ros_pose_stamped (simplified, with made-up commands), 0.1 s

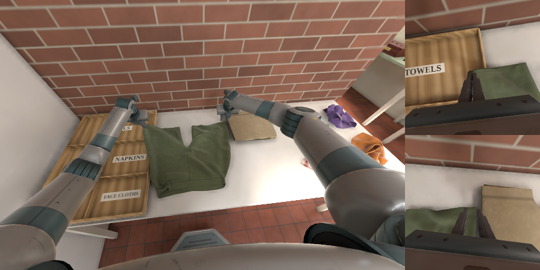R 827 -238 860, 37 -3 -93, -9 -100 0, 27. L 806 287 881, 37 0 -93, 0 -100 0, 4. Base. Head -7 51. Camera 133 -9 1565, 63 -7 -78, -11 -99 0
right_pose: {position: {x: 0.8274, y: -0.2383, z: 0.8596}, orientation: {x: 0.981, y: -0.043, z: 0.191, w: 0.009}}
right_gripper: {position: 0.0275}
left_pose: {position: {x: 0.8061, y: 0.2875, z: 0.8808}, orientation: {x: -0.982, y: -0.001, z: -0.191, w: 0.001}}
left_gripper: {position: 0.0038}
base: {forward: 0.0000, left: 0.0000, turn_left: 0.000}
head: {pan: -0.114, tilt: 0.884}

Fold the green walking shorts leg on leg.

right_pose: {position: {x: 0.8275, y: -0.2381, z: 0.8619}, orientation: {x: 0.981, y: -0.044, z: 0.191, w: 0.010}}
right_gripper: {position: 0.0325}
left_pose: {position: {x: 0.8066, y: 0.2877, z: 0.8805}, orientation: {x: -0.982, y: -0.001, z: -0.191, w: 0.000}}
left_gripper: {position: 0.0000}
base: {forward: 0.0001, left: 0.0000, turn_left: 0.000}
